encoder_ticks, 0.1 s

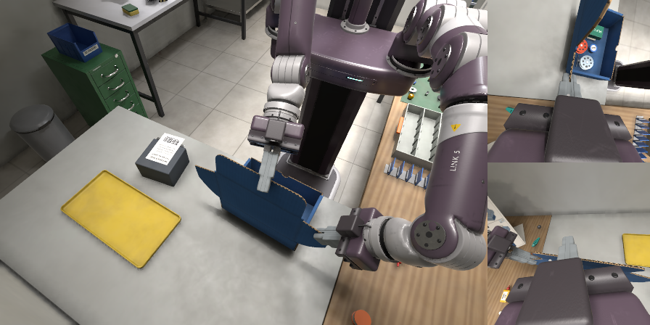R joints -23 16 48 77 24 -22 -17, 619 12 300, 84 20 -50, 22 -97 0, 0. L joints 8 73 -5 50 -146 -75 69, 607 149 193, -8 -56 -83, -100 2 8, 2. Torso joints 782. Base. Camera 857 102 710, -52 -29 -80, -49 87 0
1785,2226,2589,2928,2319,1796,1853,0,2145,2882,1992,2614,384,1191,2833,2,782,0,0,2048

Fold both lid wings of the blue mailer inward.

1759,2167,2629,2998,2327,1746,1868,0,2145,2888,1990,2608,385,1190,2837,0,782,0,0,2048
